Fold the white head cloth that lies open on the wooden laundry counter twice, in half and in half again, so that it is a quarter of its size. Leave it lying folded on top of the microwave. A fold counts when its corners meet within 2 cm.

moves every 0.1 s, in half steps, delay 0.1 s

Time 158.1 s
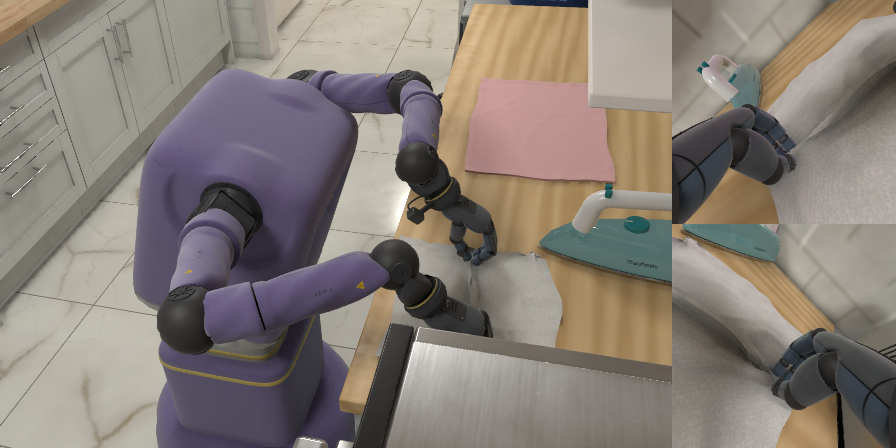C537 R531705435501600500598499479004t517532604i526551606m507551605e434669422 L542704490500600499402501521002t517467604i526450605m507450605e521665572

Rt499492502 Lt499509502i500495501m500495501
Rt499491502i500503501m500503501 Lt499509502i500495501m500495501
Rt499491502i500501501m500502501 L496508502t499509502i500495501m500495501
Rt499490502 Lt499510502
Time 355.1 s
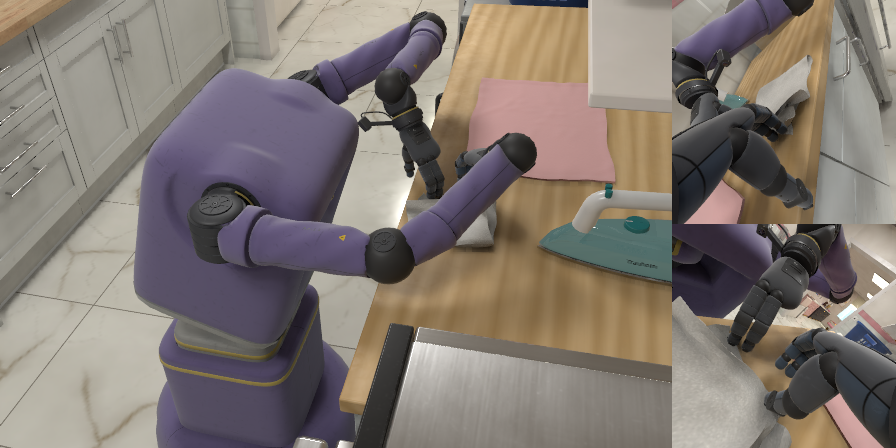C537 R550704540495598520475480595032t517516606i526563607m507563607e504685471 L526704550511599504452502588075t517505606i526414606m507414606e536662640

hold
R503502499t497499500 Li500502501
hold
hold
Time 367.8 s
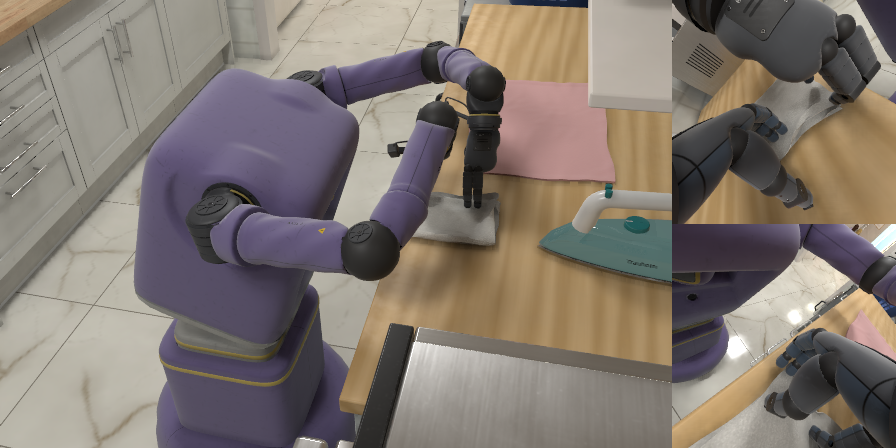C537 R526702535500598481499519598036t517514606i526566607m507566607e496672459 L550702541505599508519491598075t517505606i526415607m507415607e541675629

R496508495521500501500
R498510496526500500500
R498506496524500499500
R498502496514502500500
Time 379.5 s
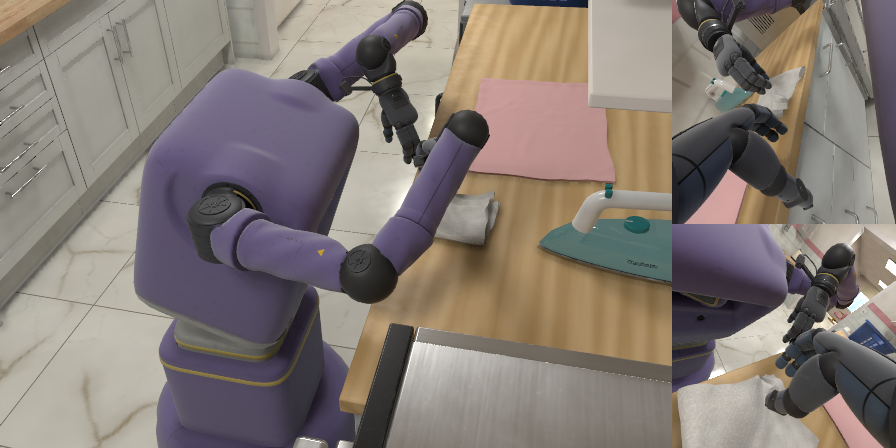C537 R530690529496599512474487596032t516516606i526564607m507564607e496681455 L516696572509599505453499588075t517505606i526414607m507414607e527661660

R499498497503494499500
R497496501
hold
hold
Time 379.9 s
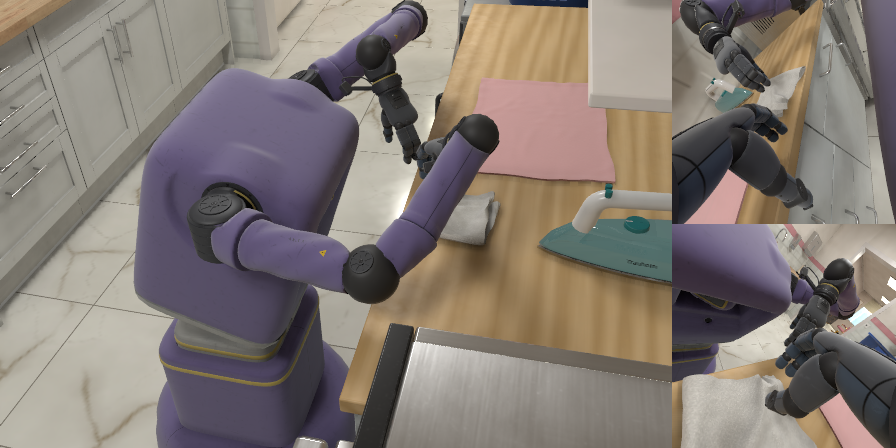C537 R530690529495599515469485594032t516516606i526564607m507564607e496682456 L516696572509599505453499588075t517505606i526414607m507414607e527661660

hold
R521498508500514500500 L511496486503508499500
R544500516502528501500t500501500i500499500m500499500 L526494474504518500500
R554500520504534500500 L532494468506524502500
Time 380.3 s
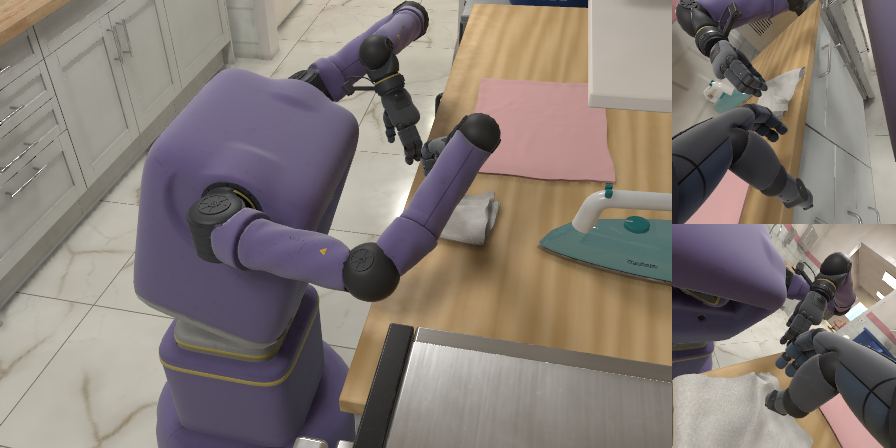C537 R535690531496599515479484597032t516516606i526564607m507564607e497681457 L519695569509599507458498591075t517505606i526414607m507414607e528662658

R554500523504536500500 L530496467506524502500
R557504522503536499500 L528498468504520500500
R559508523503534499500 L527500469503518502500
R552510519503526499500e512498522 L522502473503514502500
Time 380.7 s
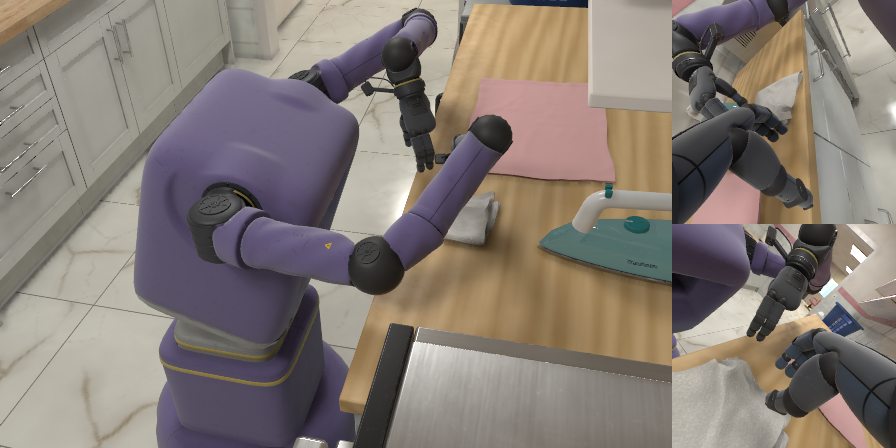C537 R547692535500598518502482598031t516517606i526563607m507563607e498681460 L525695563508599509472494596075t517505606i526414607m507414607e532664653

R541512514503518499500e510500518 L517506477503512499500
R531514508503510499500e508506514 L515508481
R523516505 L511510483500504500500
R511510505500502500500
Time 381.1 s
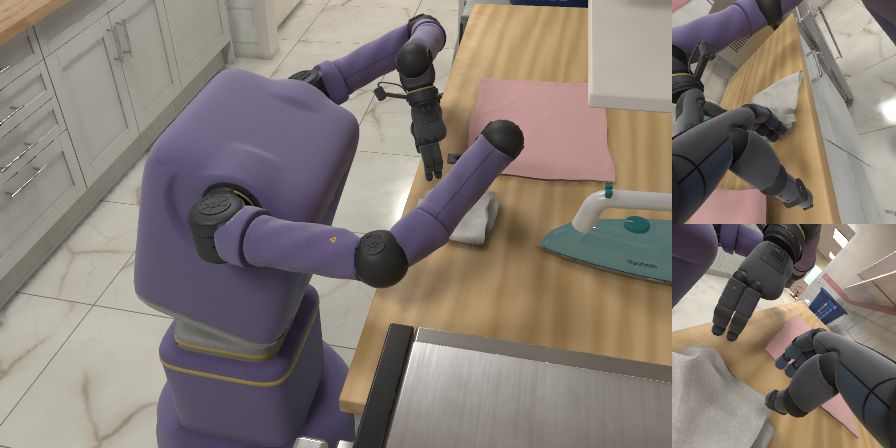C537 R556696537502598519514480597031t516517606i526563607m507563607e501681464 L529698558508599510480492598075t517505606i526414607m507414607e535666648

hold
R497498501
hold
L497498498500496500500
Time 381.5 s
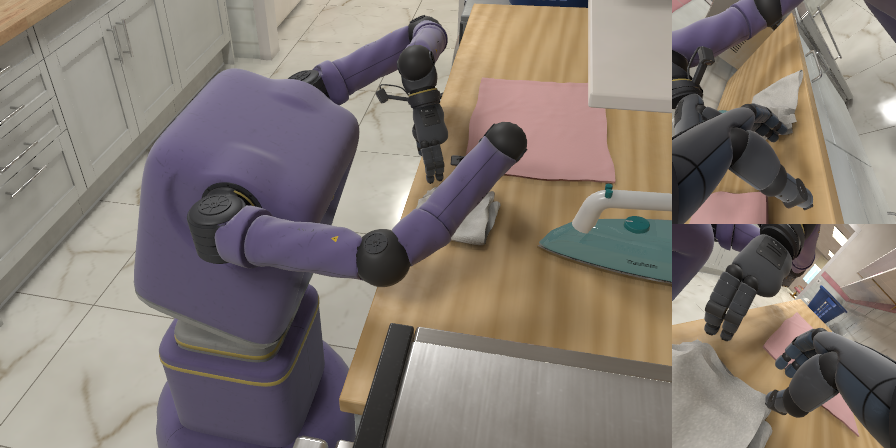C537 R557696538502598519514481597031t516517606i526563607m507563607e501681465 L529698558508599510480492598075t517505606i526414607m507414607e535667648

R496502507 L491500492499484497500
R494508513 L483502486499472494500
R493514515 L477504483499466494500e499470471
R494518513 L479506482499468494500
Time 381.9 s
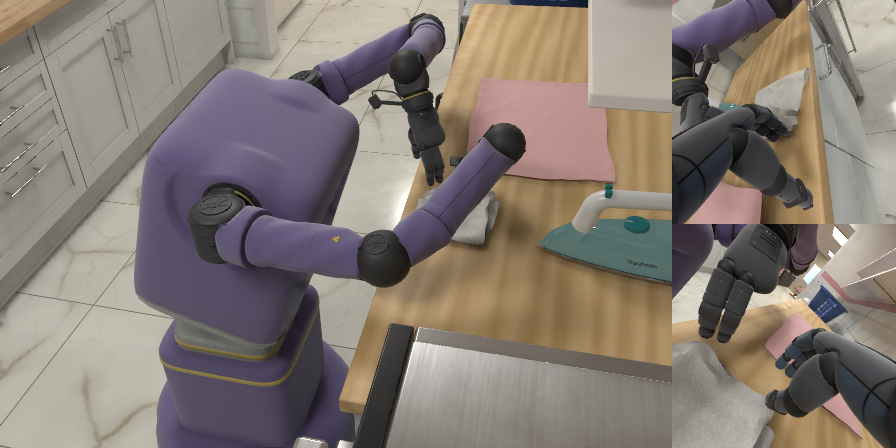C537 R557698540502598519514481597031t516517606i526563607m507563607e501682465 L527699556509599511466493594075t517505606i526414607m507414607e535664645

R495518508 L486512489498478496500
R498518503 L495518497498488499500
R499510502 L497512501500494500500
L497502501
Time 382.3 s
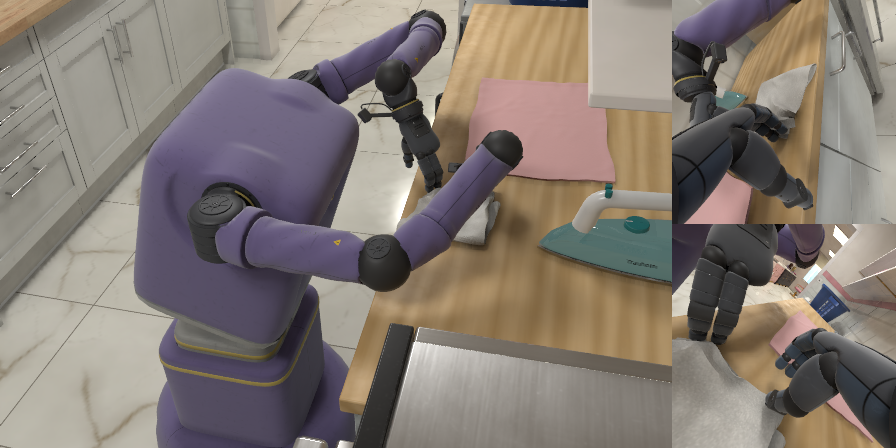C537 R556702541502598519514481597031t516517606i526563607m507563607e502684465 L525702554509599511452495587075t517505606i526414607m507414607e535661640

hold
hold
R498498499
R498502499 L497502501
R497506501 L497506501
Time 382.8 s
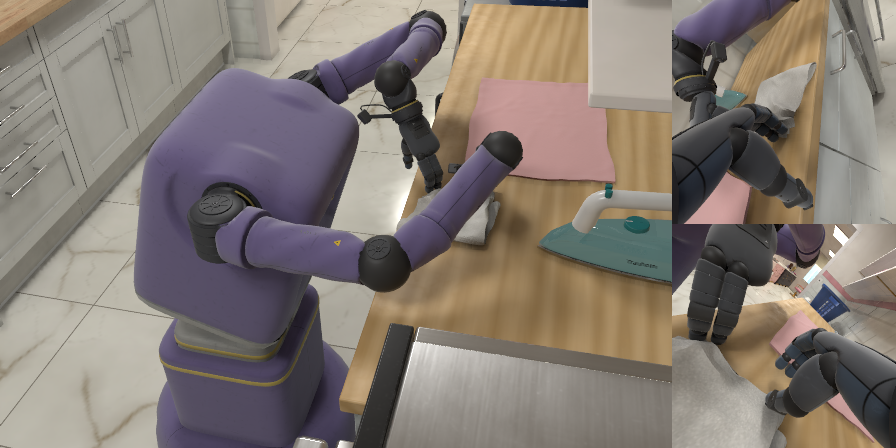C537 R556702541502598519514481597031t516517606i526563607m507563607e501684465 L525702554510599511452495587075t517505606i526414607m507414607e535661640

R497504501 L498506499
L498502499
R497498498 L497500501
R498500499 L497502501
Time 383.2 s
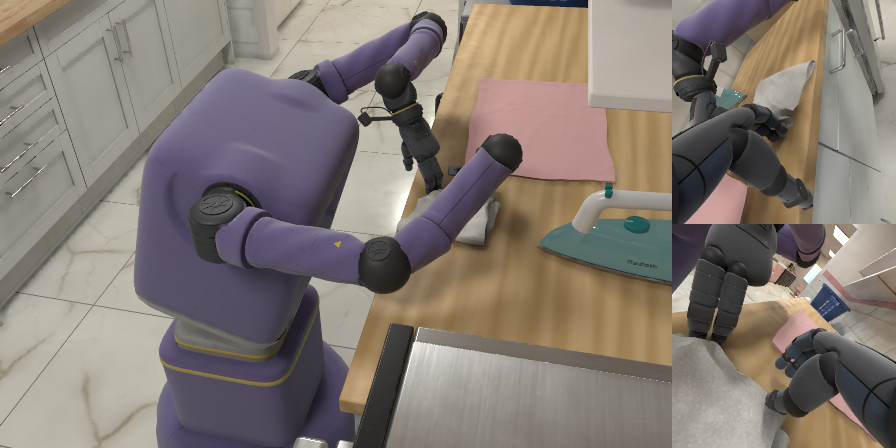C537 R556704541502598519514481597031t516517606i526563607m507563607e501685465 L525703554510599511452495587075t517505606i526414607m507414607e536661640

R497500501
Li500500499
hold
hold
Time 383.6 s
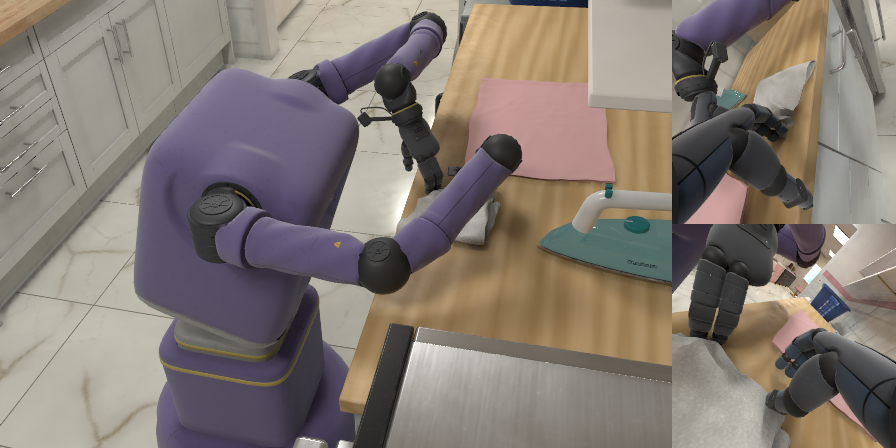C537 R556704541502598519514481597030t516517606i526563607m507563607e501685465 L525703554510599511452495587075t517505606i526414606m507414606e536662640

Rt501500499
L496496502
L495494504i500500501
L495498508
L495502508
L497506505
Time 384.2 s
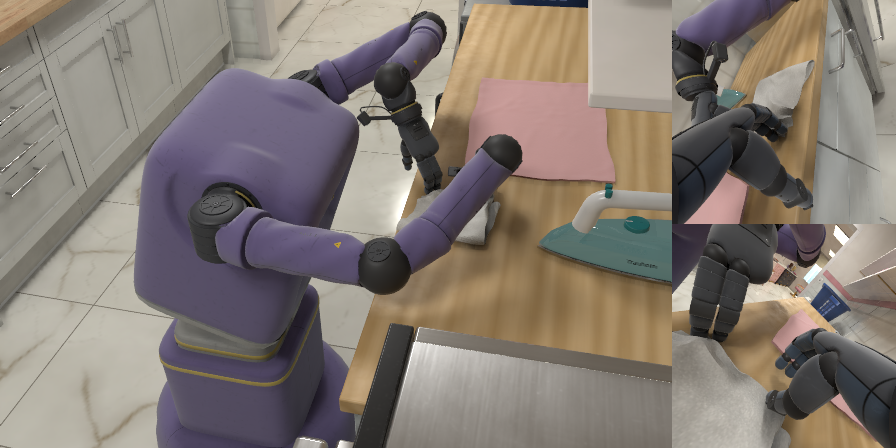C537 R556704541502598519514481597030t517518605i526563607m507563607e501685465 L525703555510599511452495587075t517505606i526414607m507414607e535662641

L497510501i500501500
Rt500500501
L498506499
hold
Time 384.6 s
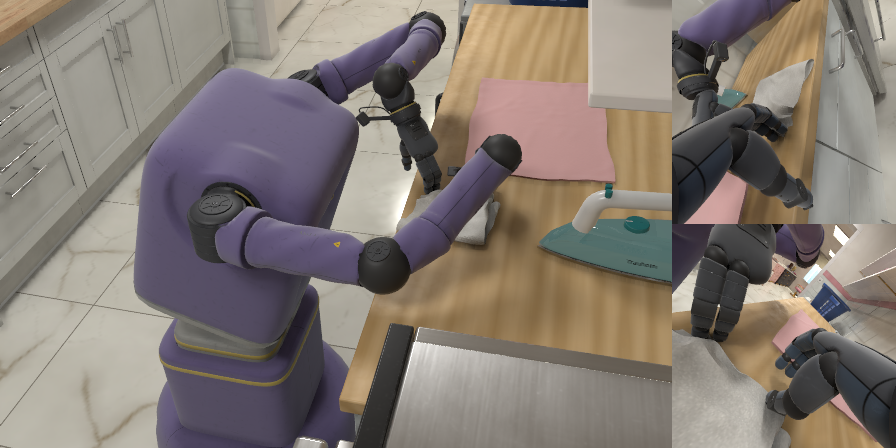C537 R556704541502598519514481597030t517518606i526563607m507563607e501685465 L525704555510599510451496587075t517505606i526414606m507414606e535662642

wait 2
L497492501502500501500
L497488501
Rt499499500 L497488505503500499500
L496488507
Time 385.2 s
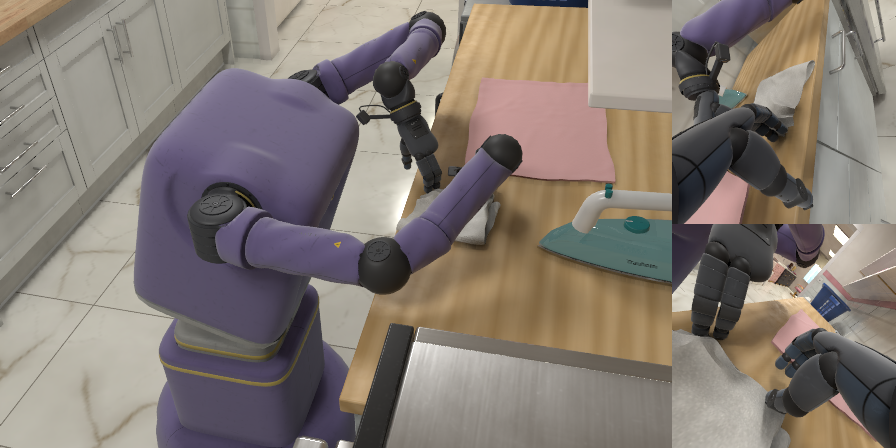C537 R556704541502598519514481597030t517518606i526563607m507563607e501685465 L525703555510599510452496587075t517505606i526415606m507415606e535661642

L495490504
hold
hold
hold
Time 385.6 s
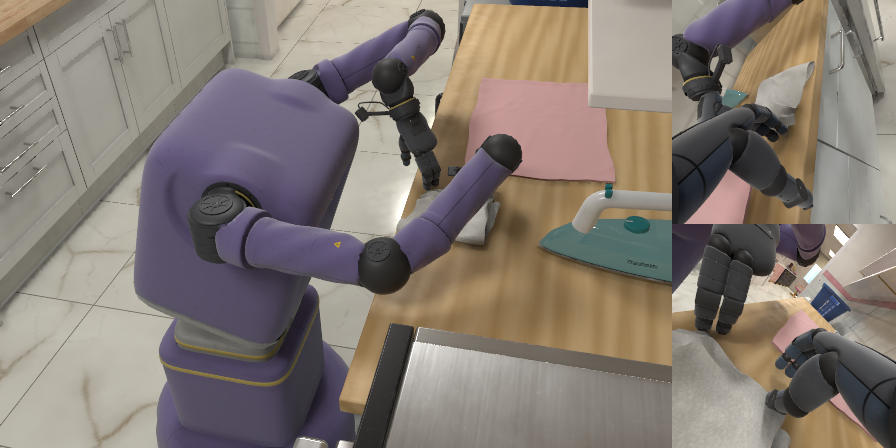C537 R556704541502598519514481597030t517518606i526563607m507563607e501685465 L524701556510599511452495587075t517505606i526415606m507415606e535661642

Rt500499499 L498504499
L499512497
L499514497
Rt500499500 L498510499
L497508501
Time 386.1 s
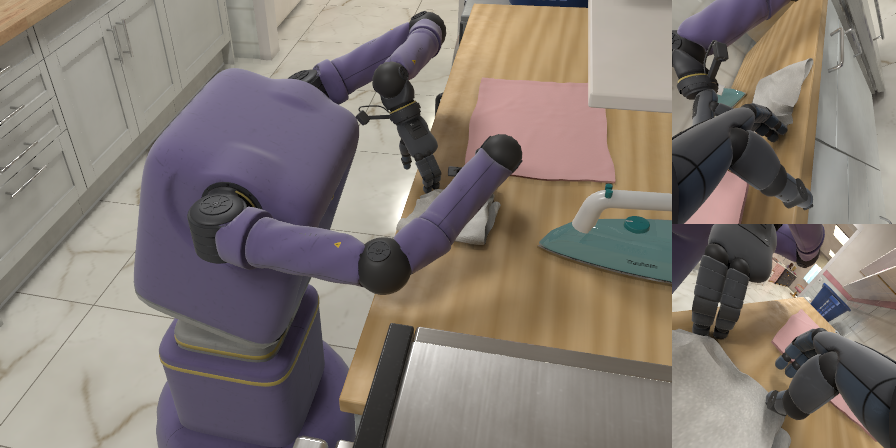C537 R556704541502598519514481597031t517517605i526563607m507563607e501685465 L524704555510599511451496587074t517505606i526415606m507415606e535662642

L497506501
Rt500500501
R498498499
Rt500501501
Li500499500
hold
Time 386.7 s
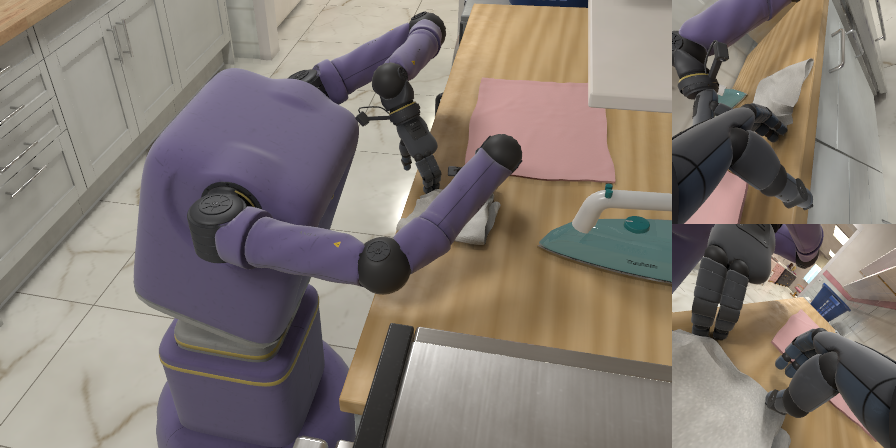C537 R556704541502598519514481597030t517518606i526563607m507563607e501685465 L524704555511599510451497587074t517505606i526415606m507415606e535662642

hold
R497500501t500499500
R500502500
R504502498t500499499 Li500499501
R507502497
R507502500
R507502500t499498500
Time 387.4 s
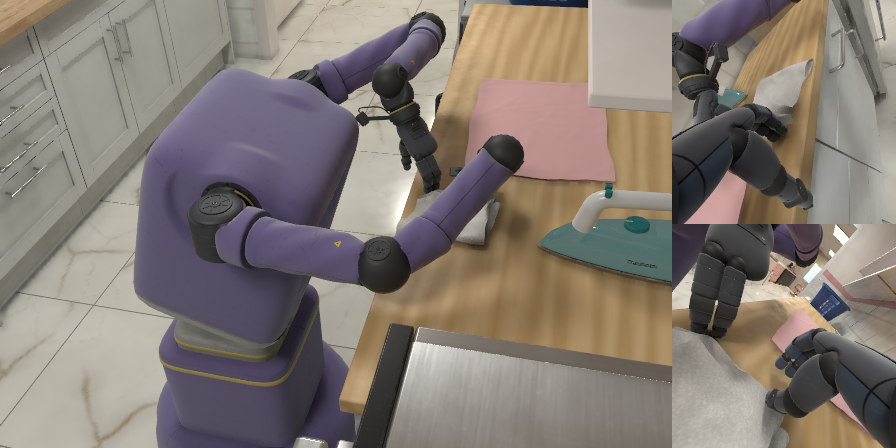C537 R557704541502598519514481597029t517518605i526563607m507563607e502685465 L524704555511599510451497587074t517505606i526415607m507415607e535662642

R508502498
hold
hold
Rt498497501
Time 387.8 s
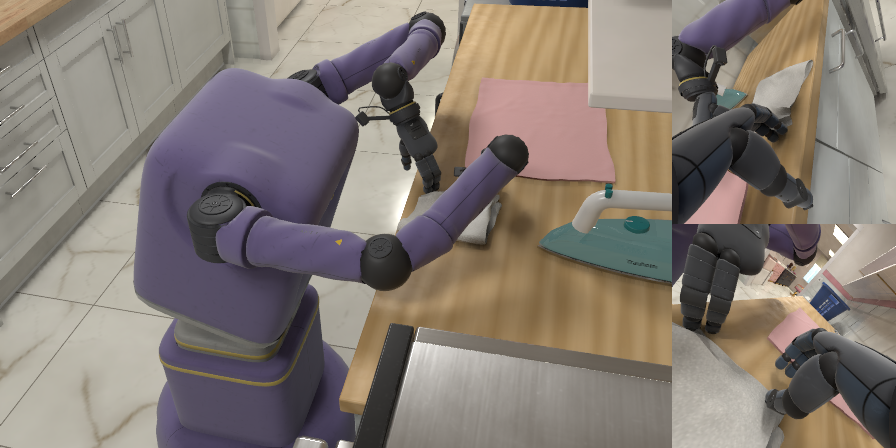C537 R559704541502598519514481597029t518518605i526563607m507563607e502685467 L524704555511599510451497587075t517505606i526415607m507415607e535662642

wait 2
R502502497t497497501 Li500499500
R505502496
R507502497
R507504497t497496500 Li500499500
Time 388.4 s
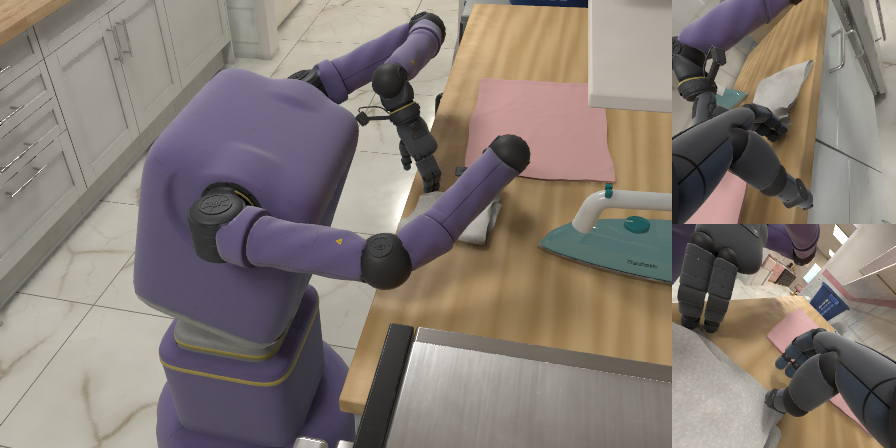C537 R560704540502598519514481597030t518518606i526563607m507563607e503685468 L524704555511599510451497587075t517505606i526415606m507415606e535662642

R507504497
R507504497
R506502499t496496500
hold
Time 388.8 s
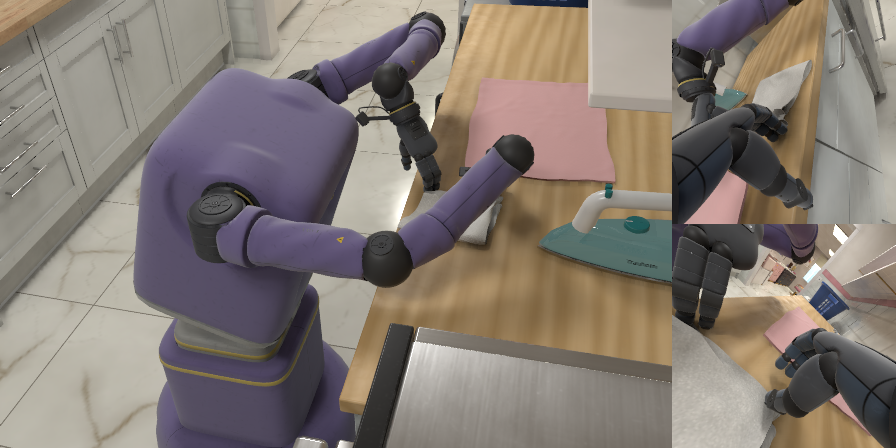C537 R561704540502598519514481597031t517517606i526563607m507563607e503685469 L524704555511599510451497587075t517505606i526414606m507414606e536663642

hold
Rt497498500
hold
L497498505
L495488508
Rt499498500 L489478517i500500501
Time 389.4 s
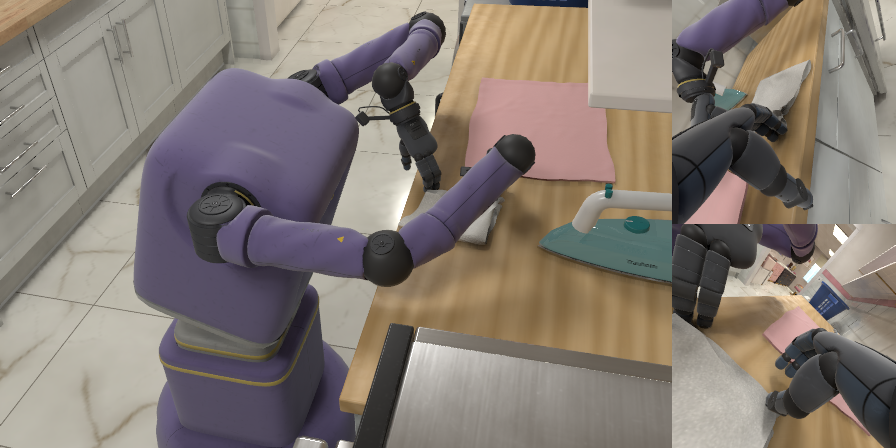C537 R562704540502598519514481597031t515517606i526563607m507563607e503685469 L524703556510599510451496587075t517505606i526414606m507414606e535662643

Rt499499500 L483470527
R496494500t500499500 L476470542499500502500i500501500
R494480498500498500500 L469474556496502502500
R486466496501494498500t501499500 L466482557493502503500
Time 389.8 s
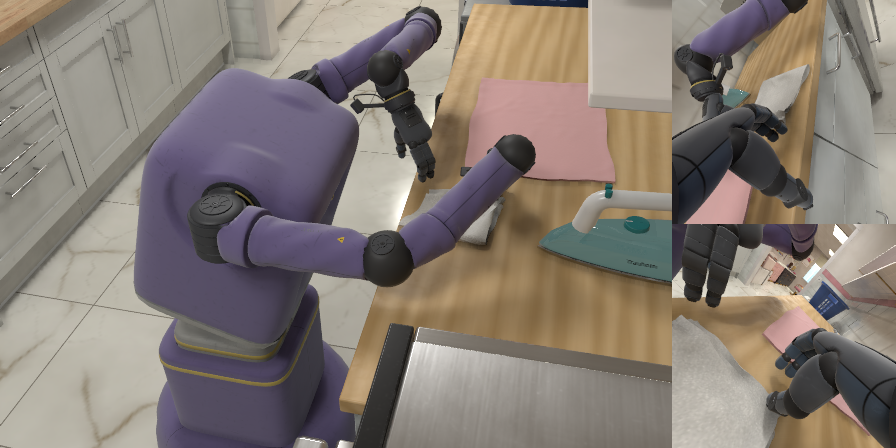C537 R562703540502598519514481597031t515516606i526563607m507563607e503684469 L520698563510599510452496587075t517505606i526414607m507414607e531661652

R475460491499490497500t502501500 L470488547
R458462480498484499500 L481492530498500503500
R441466474497476501500 L490496512499500502500
R428472471497472501500
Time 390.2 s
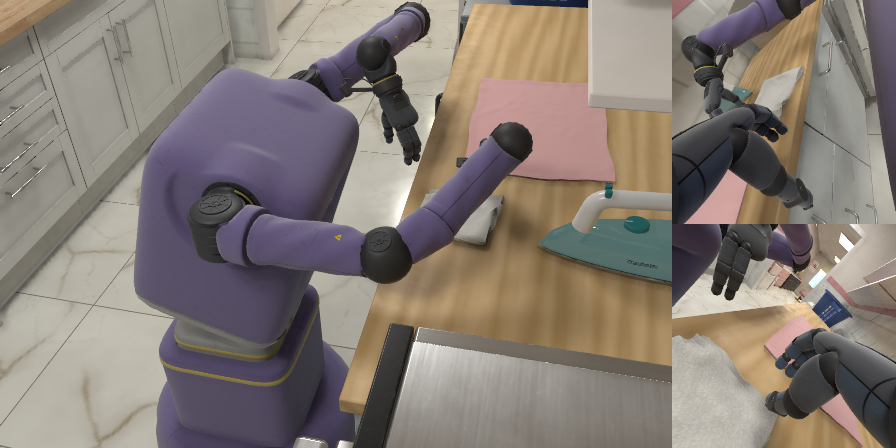C537 R555695537501598518505482598031t516517606i526563607m507563607e501682465 L516696572508599506452498588075t517505606i526415607m507415607e528662660

R424480471497470498500e482496465
R425486473497468498500
R426488474497468501500
R437494479497474501500
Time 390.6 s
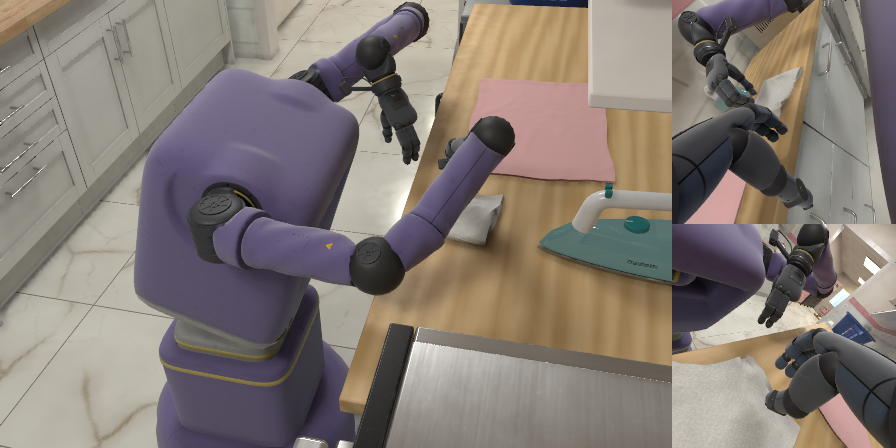C537 R539692531498599516482484597031t517517606i526563607m507563607e498682458 L515696572508599507452498588075t517505606i526415607m507415607e528662660

R453496484497482501500
R470496491499488502500
hold
hold
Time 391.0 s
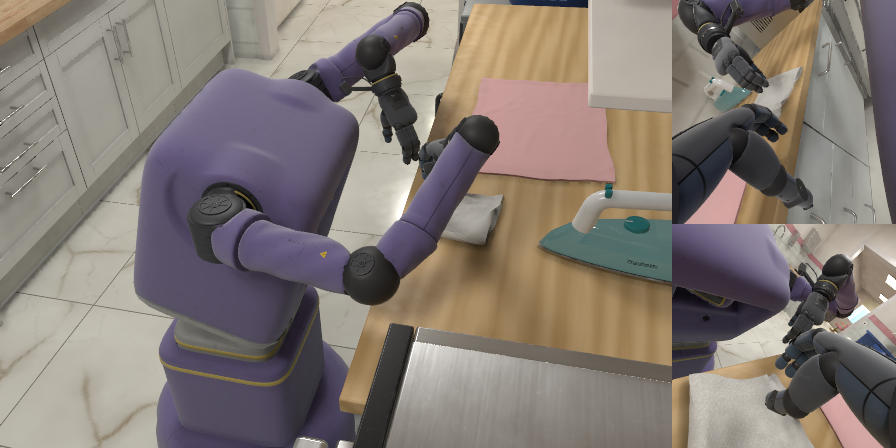C537 R531691529496599514470485594031t517517606i526563607m507563607e496683456 L515696572508599507452498588075t517505606i526415607m507415607e528662660

R497498501
hold
R500502512500504500500
R501508532498514499500
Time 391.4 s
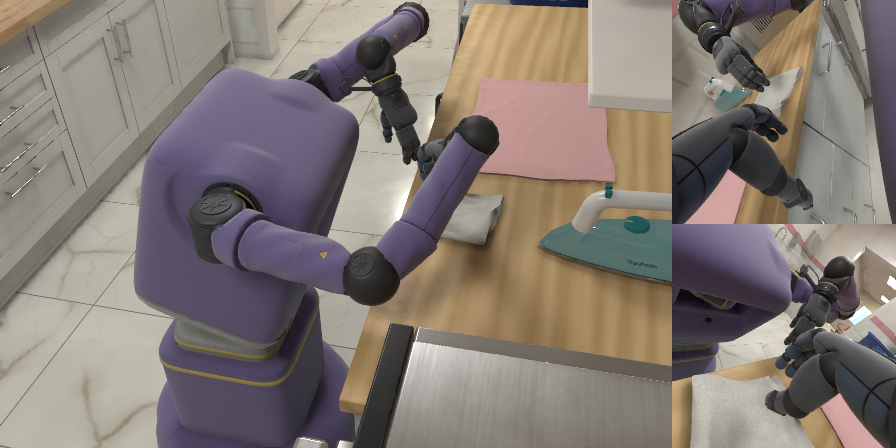C537 R530691529496599515471485594031t517517606i526563607m507563607e496683456 L515696572508599507452498588075t517505606i526415607m507415607e528662659

R502516549498522499500
R503516554498524499500e508494514
R503518552497522501500
R503520544498520499500
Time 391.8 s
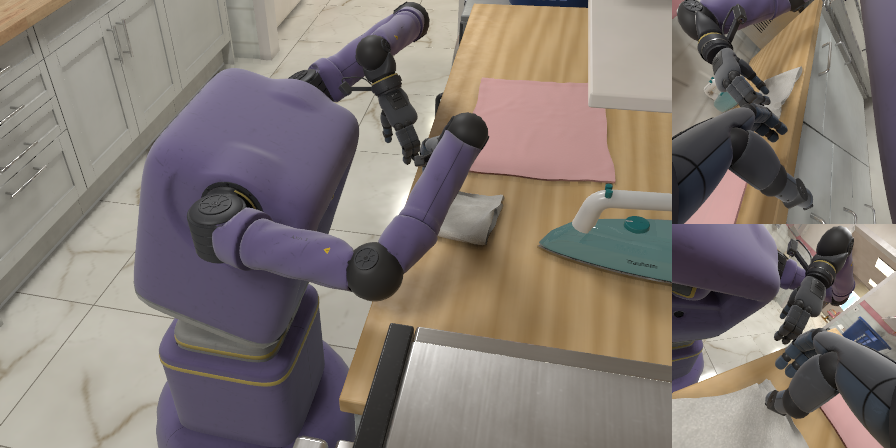C537 R532695539498599513485487598031t517517606i526563607m507563607e498682458 L515696572508599507452498588075t517505606i526415607m507415607e528662659

R502524534498514499500
R502522523498508499500
R499516513
hold
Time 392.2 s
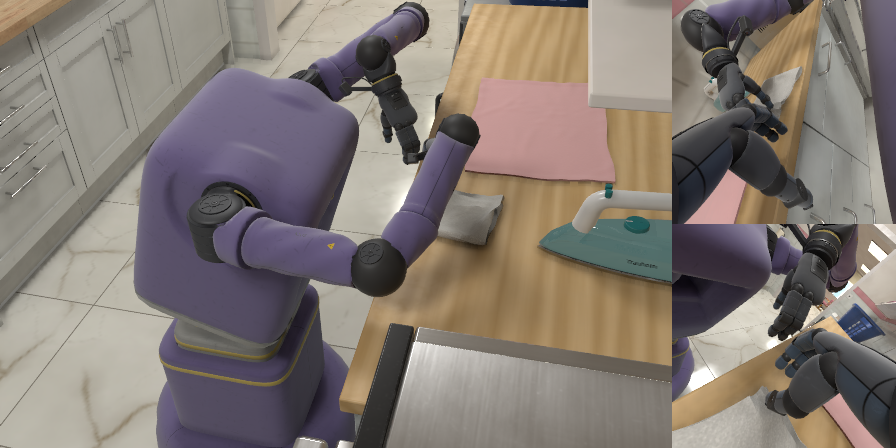C537 R532700546499599512494488599031t517517606i526563607m507563607e499683461 L515696572508599507452498588075t517505606i526415607m507415607e528662660

hold
hold
R496504500
R496510500
R496512500
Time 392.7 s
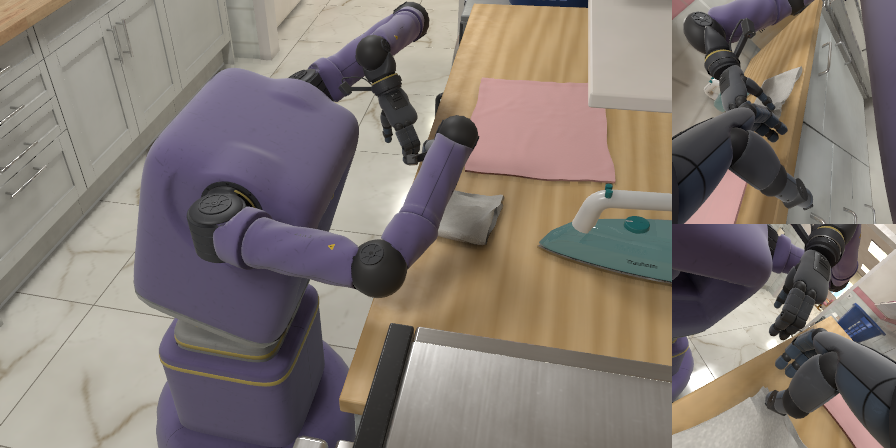C537 R532701546500599512494488599031t517517606i526563607m507563607e499684461 L515696572508599507452498588075t517505606i526415607m507415607e528662660

R497510498
R498506499500502500500
hold
R498498499500500500500
